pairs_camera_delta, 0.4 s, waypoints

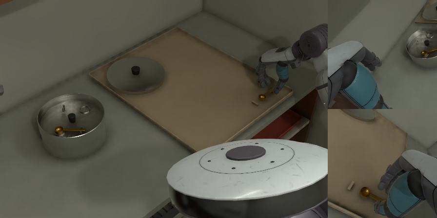R 348 -77 1603, 0 75 66, -68 -49 55, 26, tips 21 35 153, 30 81 155, 6 81 154. L -422 42 1135, 0 75 66, 25 64 -73, 119, tips 21 14 152, 30 -130 154, 6 -130 154. Base. Camera 1047, 0 -75 -66

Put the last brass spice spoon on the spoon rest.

R: position x=-1 y=+15 z=+12 grip=-1 thumb thumb_x=+0 thumb_y=+0 thumb_z=+0 index index_x=+0 index_y=+0 index_z=+0 middle middle_x=+0 middle_y=+0 middle_z=+0 | base forward=+0 left=+0 turn_left=+0.0
